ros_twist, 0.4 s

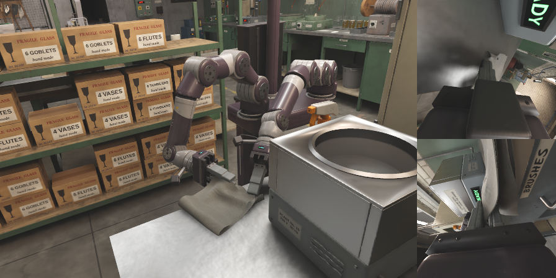R 389 -501 887, 93 36 -9, -9 -3 -100, 15. L 450 -462 877, 47 -68 -56, 33 -46 83, 0. Camera 968 -829 1351, -81 38 -44, 46 89 -7

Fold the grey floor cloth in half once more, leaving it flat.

right_twist: {linear: {x: -0.014, y: -0.004, z: 0.000}, angular: {x: 0.00, y: 0.00, z: 0.00}}
right_gripper: {position: 0.015}
left_twist: {linear: {x: 0.000, y: 0.000, z: 0.000}, angular: {x: 0.00, y: 0.00, z: 0.00}}
left_gripper: {position: 0.002}
